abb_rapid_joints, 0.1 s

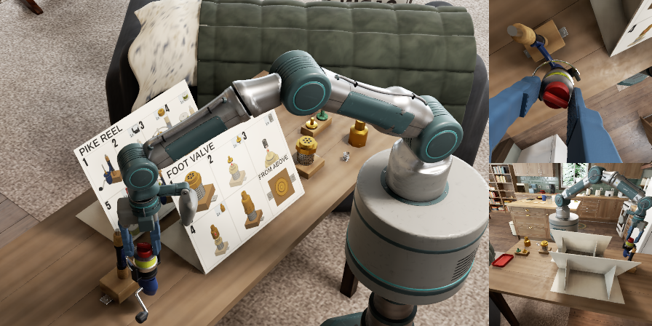R joints -65 54 63 1 67 -77, 322 626 207, -5 -6 -100, -63 -77 7, 43. Torso joints 263. Base. Camera -566 1268 1410, 52 -55 -66, -71 -71 3
MoveAbsJ [-64.6,54.2,63.1,1.2,66.6,-76.8], vmax, fine, tool0;
g_MoveTo 43.3;
Set_torso [262.8];
Set_base [0.0,0.0,0.0];

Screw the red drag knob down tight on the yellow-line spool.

MoveAbsJ [-64.7,54.4,62.8,-1.6,66.8,-107.6], vmax, fine, tool0;
